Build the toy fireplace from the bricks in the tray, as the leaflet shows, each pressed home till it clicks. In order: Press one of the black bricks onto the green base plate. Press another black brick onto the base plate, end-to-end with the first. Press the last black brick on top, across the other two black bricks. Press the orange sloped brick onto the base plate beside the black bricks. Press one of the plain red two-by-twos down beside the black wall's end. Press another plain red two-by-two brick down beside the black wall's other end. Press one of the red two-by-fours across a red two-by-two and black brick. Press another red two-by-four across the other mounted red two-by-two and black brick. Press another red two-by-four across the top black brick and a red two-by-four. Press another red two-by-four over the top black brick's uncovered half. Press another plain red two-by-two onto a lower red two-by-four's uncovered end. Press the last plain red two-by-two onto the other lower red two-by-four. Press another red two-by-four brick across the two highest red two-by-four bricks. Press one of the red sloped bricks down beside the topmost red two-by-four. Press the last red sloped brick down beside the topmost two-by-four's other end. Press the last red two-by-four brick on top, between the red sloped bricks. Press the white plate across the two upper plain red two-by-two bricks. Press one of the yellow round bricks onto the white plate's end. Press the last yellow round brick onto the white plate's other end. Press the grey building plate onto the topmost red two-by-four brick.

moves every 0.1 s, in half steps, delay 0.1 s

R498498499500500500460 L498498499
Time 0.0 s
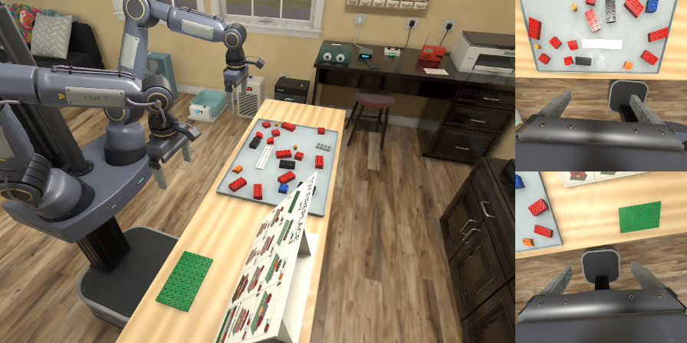C541 R445631399500600500464500407110e372555376 L482629498500600500464500407110e406555513

R509500490499500496460
R526500477497500489460
R548504460493498483500
R565508447491498476460
R571508438490498472460
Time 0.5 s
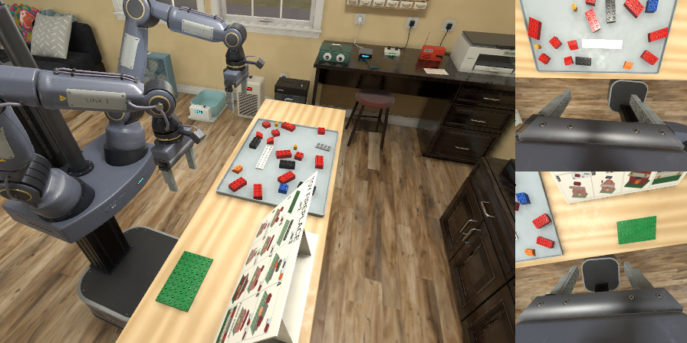C541 R453632393509600496465500406077e373555375 L482629498500600500464500407110e407555513

R571504434490498472460 L496498499
R571504434490498472460
R573504432490498470460
R572504436490498470500
R574504437490498470500
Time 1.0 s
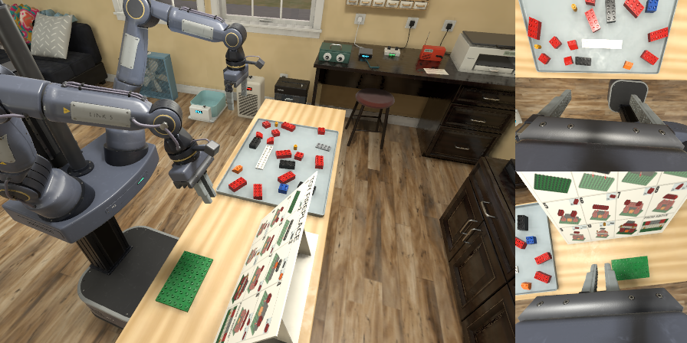C541 R473634376534593488466501406005e377558373 L482629498500600500464500407110e406555513

R576504437490498472500
R576502436490498472500
R576502436490498470500
R576500436489498469500
R568500441490498472500
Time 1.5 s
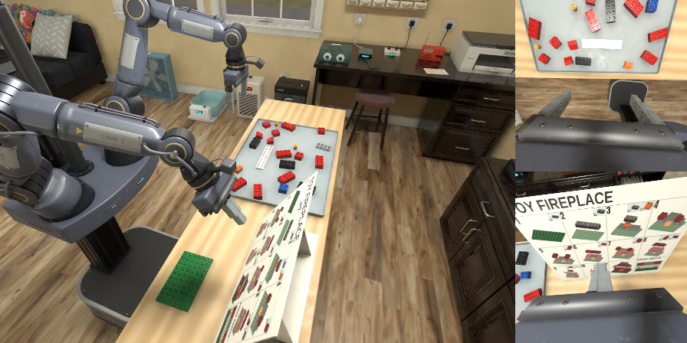C541 R494635359557580481468501405000e385564370 L482629498500600500464500407110e406555513

R559500451492498477500
R544500459493500481500
R530500471496500486500
R515500484497500491500
R504498493
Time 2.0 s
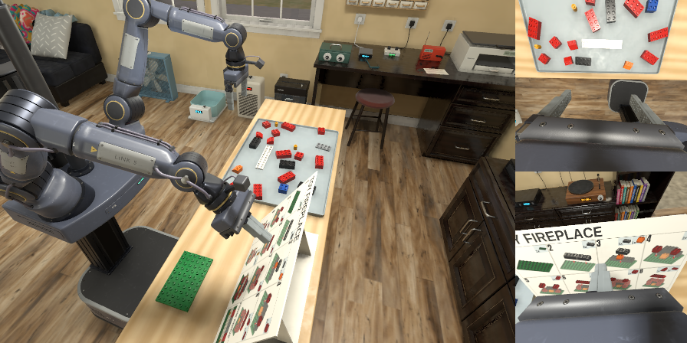C541 R507636348570568477469500405000e392570367 L482629498500600500464500407110e406555513

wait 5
R496498499
hold
hold
R496502501
R487520500
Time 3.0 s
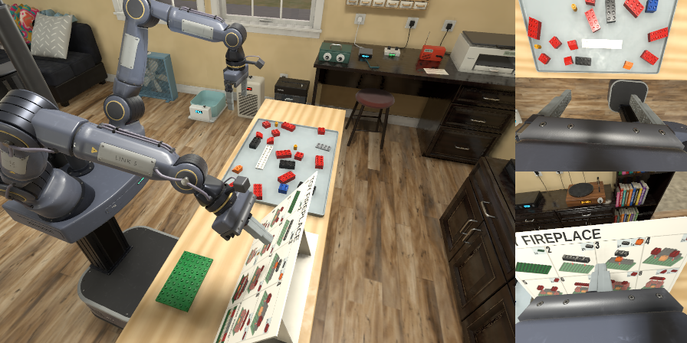C541 R508636347571567477469500405000e392570368 L482629498500600500464500407110e406555513

R477540499
R469556499
R466566502
R464572501
R465568500
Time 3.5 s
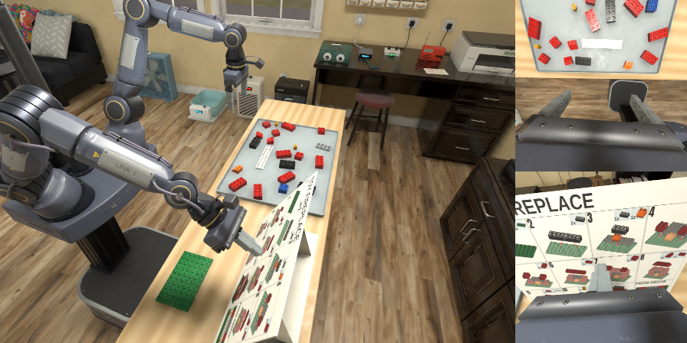C541 R501649348571567477469500405000e393569371 L482629498500600500464500407110e406555513

R469556499
R478536497
R488518498
hold
hold
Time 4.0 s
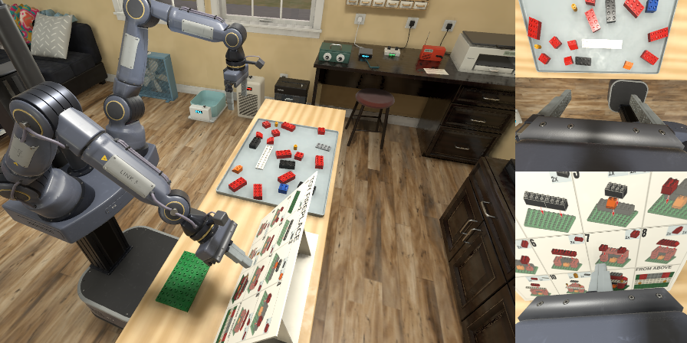C541 R496660347571567477469500405000e397570378 L482629498500600500464500407110e406555513

hold
R491500514501492498500 L515508492500498500460
R482500532501482496500 L533518481500498500460
R477500547500474494500 L552528472500496500460
R474498557500470492500 L564532467501494498500
R470498564500468492500e483488495 L569536467501494498500
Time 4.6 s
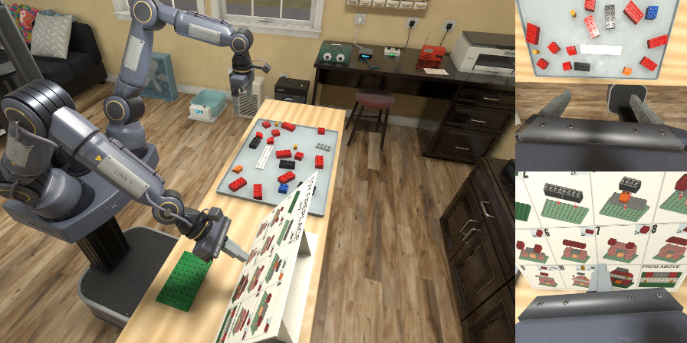C541 R493661353575565486481501402000e394568377 L489633495499600500465500406109e414557510

R467500565500466492500e483488493 L571538465501494498460
R469498568500466492500e485492489 L574538464499494498466
R469498566500466492500e488494486 L574538464499494498500
R467498567500464492500e490496486 L572540462500494500500
R468500563500466492500 L570538463500494500500
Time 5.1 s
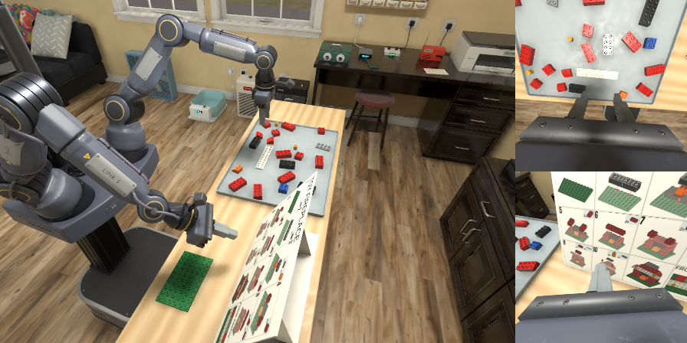C541 R485661371580559510512501401000e390565375 L509643486500600500471500404046e434569502

R470500556502470492500 L562534469
R473498546502476494500 L549526475499496498500
R477498535501482496500 L535518481
R486498525501488496500 L522510488501498498500
R492500512501494498500 L508504494
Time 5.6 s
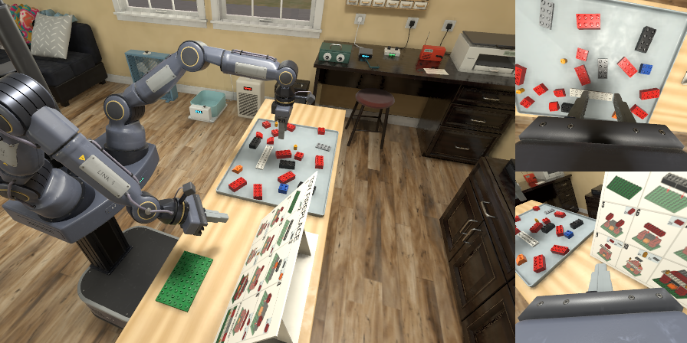C541 R478660385579554531536500407000e388564373 L525652478500600499475499403046e448585493

L501500498
hold
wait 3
R498498499
L496496501
hold
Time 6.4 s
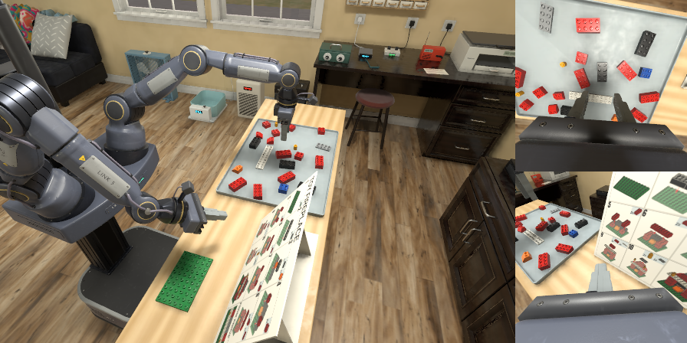C541 R478661386578553533539500408000e388564373 L527653477500600500475500403046e449587492

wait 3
L496498501 B500500499
L494498505500498500500 B500501498
L494498506 B500501497
L495498509 B500502496
L495498511500498500500 B500502495
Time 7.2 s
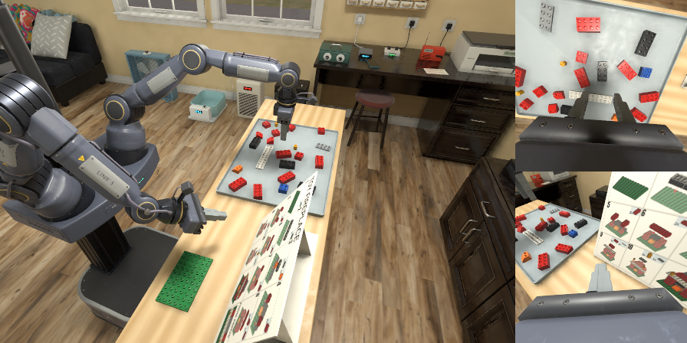C541 R477661386578553532538500408000e387564373 L526653477500600500476500403046e449586492

L494498513 B500502494
L491498514500496500500 B500502493
L491498514 B500503491
L493498517501496498500 B500503490
L492498520501496498500 B500504490
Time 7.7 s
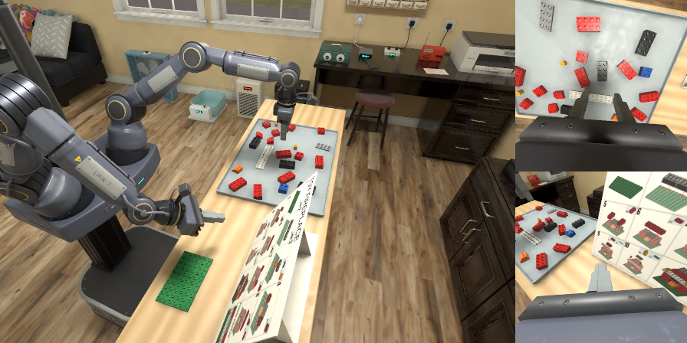C541 R476661384579553530536500407000e386564373 L526653477500600500475500403046e450584493

L489498522500496500500 B500504489
L489498524500494500500 B500504488
L489496524500494500500 B500505487
L488498526500494500500 B500505486
L487498527500494500500 B500505485
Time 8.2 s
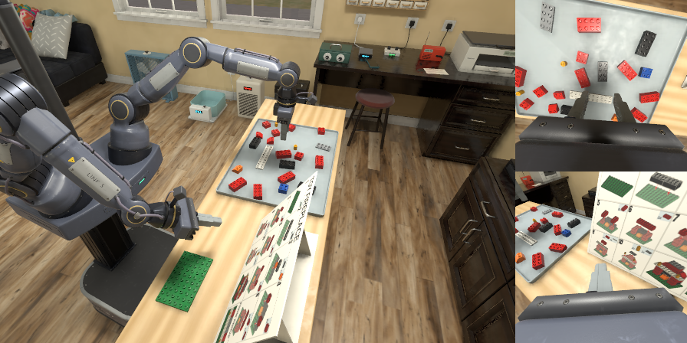C541 R474661380580553527532500405000e383564373 L526652477500600500476500403046e450581494

L487498529500494500500 B500505485
L487498529500494500500 B500506484
L486498531500494500500 B500506483
L484498533500494500500 B500506482
L485496535500492500500 B500507481
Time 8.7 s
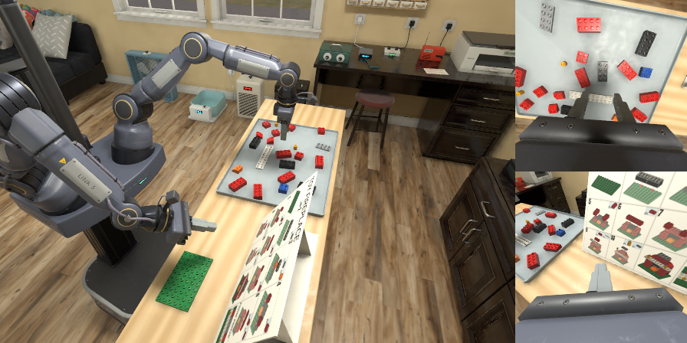C541 R471661375582553522526500403000e380564374 L526653478500600500476500403046e451578495

L484498537500492500500 B500507480
L484498539500492500500 B500507480
L482498538500492500500 B500507479
L481498540500490500500 B500508478
L483498541500490500500 B500508478
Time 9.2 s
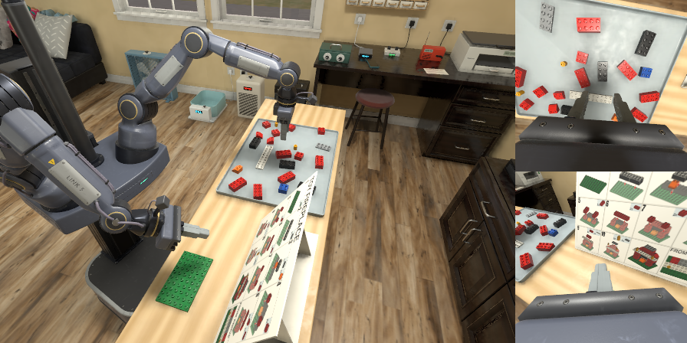C541 R466661370583553516518500402000e376564375 L526653477500600499475500403046e452574496

L483498541500492500500 B500508478
L481498542500492500500 B500508477
L480498544500490500500 B500508477
L482496545500490500500 B500508477
L482498545500490500500 B500508476
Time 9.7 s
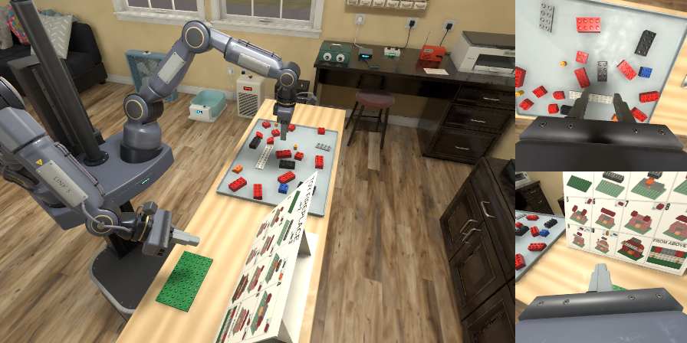C541 R461661363584553508510500400000e371564377 L526653478500600499476499403046e453570497

L480498544500490500500 B500509476
L480498546500490500500 B500509475
L481498547500490500500 B500509475
L480498546502490501500 B500509475
L479498548502490501500 B500509475
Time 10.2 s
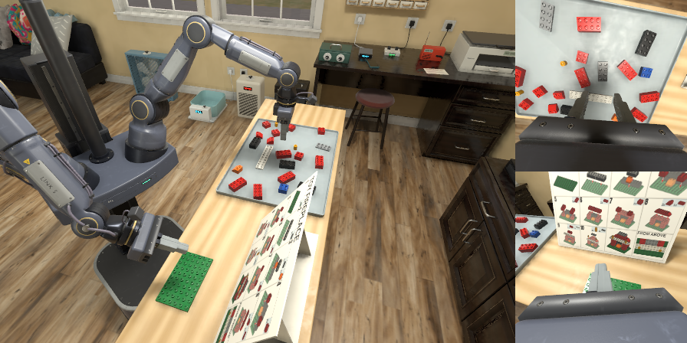C541 R454661357585553501501500400000e366565379 L526653478500600499476499403046e455566497

L481496547500490500500 B500508476
L480496546500490500500 B500509475
L480498546500490500500 B500509475
L481498547500490500500 B500509475
L480498546500490500500 B500508475
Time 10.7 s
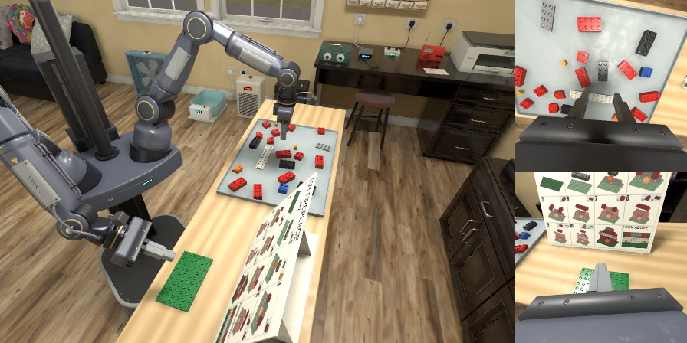C541 R447661352584553492491500400000e361565381 L526653478500600500476500403046e456562496

L480498544500492500500 B500508476
L480498546500490500500 B500509475
L481498547500490500500 B500509476
L481498547500490500500 B500508476
L482496545501490498500 B500508477
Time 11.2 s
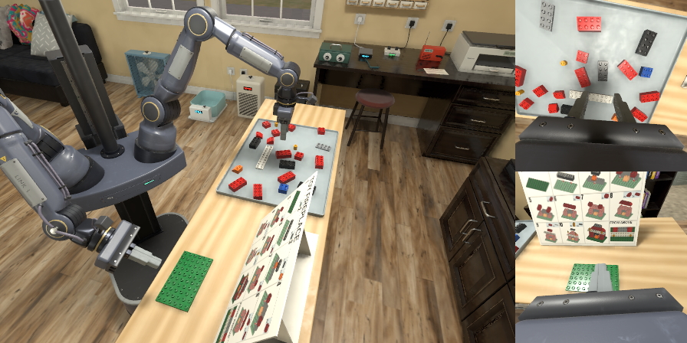C541 R439661347583553485482500402000e357565385 L526653478500600500476500403046e457560495

L481498542500492500500 B500508477
L481498542500492500500 B501508477
L483498543500490500500 B500508477
L483498541500490500500 B500508478
L483498541500492500500 B500507479
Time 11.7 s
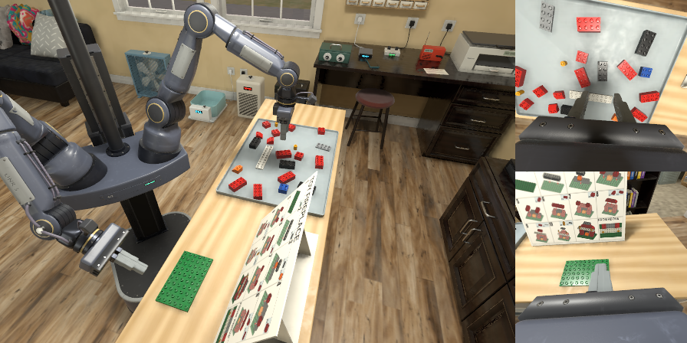C541 R432661343582553477473500404000e353565388 L526653478500600499476500403046e458557493

L481498540500492500500 B500508479
L482498538500492500500 B500507480
L484498537500492500500 B500507481
L485498535500492500500 B500507481
L485498535500492500500 B500506481
